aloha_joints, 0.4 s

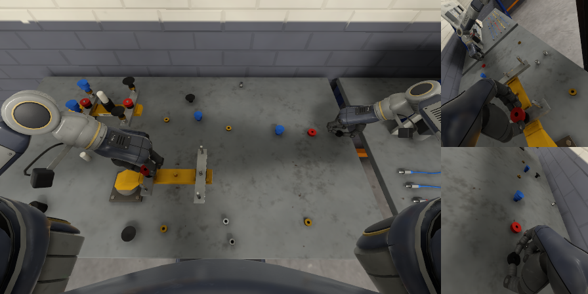R joints 69 74 -93 53 117 -76 -93, 484 -427 20, 0 0 -100, 34 94 0, 10, tips 18 29 106, 18 64 108, 7 44 65, -9 41 58, -21 40 52. L joints 86 74 -86 125 108 -79 -53, 291 192 147, 1 0 -100, 1 100 0, 22, tips 15 -27 124, 24 -63 126, 6 -65 125, -10 -43 56, -22 -42 51. Torso joints 611. Base. Head 0 60. Camera 99 0 595, 50 0 -87, 0 -100 0
[1.497, 1.286, -1.499, 2.178, 1.879, -1.379, -0.926, 0.23, 0.015, -0.027, 0.124, 0.024, -0.063, 0.126, 0.006, -0.065, 0.125, -0.010, -0.043, 0.056, -0.022, -0.042, 0.051, 1.197, 1.287, -1.629, 0.921, 2.038, -1.335, -1.621, 0.10, 0.018, 0.029, 0.106, 0.018, 0.064, 0.108, 0.007, 0.044, 0.065, -0.009, 0.041, 0.058, -0.021, 0.040, 0.052, 0.611, 0.000, 0.000, 0.000, 0.000, 1.048]

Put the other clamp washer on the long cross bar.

[1.496, 1.287, -1.499, 2.179, 1.879, -1.379, -0.925, 0.08, 0.015, -0.036, 0.122, 0.023, -0.058, 0.124, 0.006, -0.062, 0.124, -0.011, -0.043, 0.056, -0.022, -0.042, 0.051, 1.209, 1.316, -1.608, 0.956, 2.039, -1.359, -1.585, 0.00, 0.017, 0.030, 0.105, 0.019, 0.058, 0.106, 0.007, 0.045, 0.063, -0.010, 0.042, 0.057, -0.021, 0.041, 0.050, 0.611, 0.000, 0.000, 0.000, 0.001, 1.048]
